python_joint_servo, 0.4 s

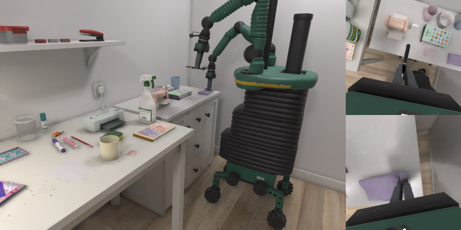R joints 26 55 25 101 -24 31 7, 494 -215 766, -1 14 -99, 4 -99 -14, 8. L joints 14 -6 -3 131 4 45 -19, 377 279 1030, 20 1 -98, 0 -100 0, 10. Torso joints 620. Base. Camera -278 1629 1241, 49 -80 -34, -85 -53 2
right.servo_j([0.462, 0.963, 0.429, 1.762, -0.414, 0.538, 0.126])
right.gripper.move(0.008)
left.servo_j([0.237, -0.112, -0.050, 2.284, 0.064, 0.777, -0.325])
left.gripper.move(0.010)
torso.move(0.620)
base.move(0.000, 0.000, 0.000)

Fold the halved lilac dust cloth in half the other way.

right.servo_j([0.566, 1.009, 0.635, 1.780, -0.811, 0.649, 0.480])
right.gripper.move(0.000)
left.servo_j([0.238, -0.110, -0.052, 2.282, 0.064, 0.778, -0.328])
left.gripper.move(0.000)
